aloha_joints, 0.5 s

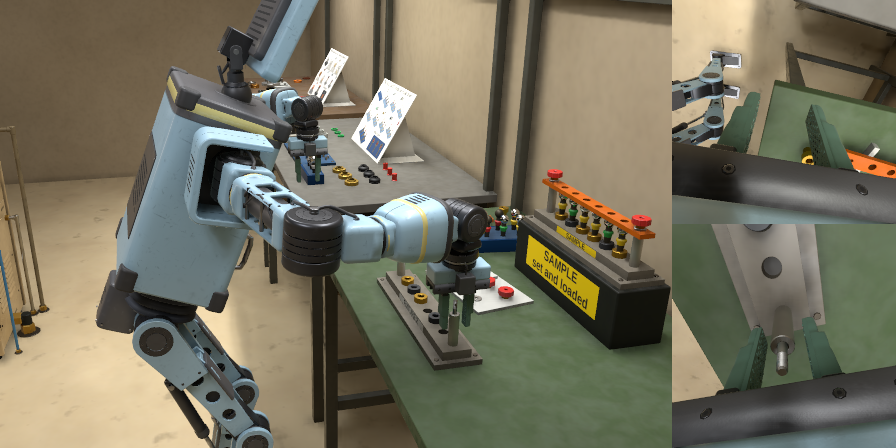R joints 100 83 -81 102 -92 86 -68, 421 -508 85, 0 1 -100, 100 -6 0, 35. L joints 100 79 -73 134 91 -95 -38, 344 342 133, 0 1 -100, 100 -5 0, 46. Torso joints 441. Base. Camera -128 -1566 731, 26 90 -36, 96 -28 0
[1.748, 1.381, -1.278, 2.342, 1.595, -1.662, -0.663, 0.41, 1.742, 1.452, -1.420, 1.779, -1.606, 1.501, -1.188, 0.32, 0.441, 0.000, 0.000, 0.000]

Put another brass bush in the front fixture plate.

[1.767, 1.188, -1.363, 2.292, 1.526, -1.641, -0.525, 0.41, 1.810, 1.455, -1.351, 1.782, -1.570, 1.631, -1.189, 0.34, 0.440, 0.000, 0.000, 0.000]
